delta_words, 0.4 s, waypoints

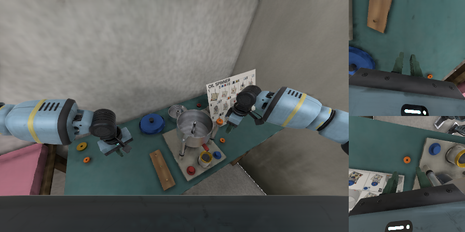R 293 493 366, 0 100 0, -65 0 -76, 47. L -228 500 236, 0 100 0, -78 0 -63, 18. Base. Camera 633, 0 74 67, 100 0 0

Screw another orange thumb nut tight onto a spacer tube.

R left 1 down 124 away 1 ccw 9 L right 0 B500500500
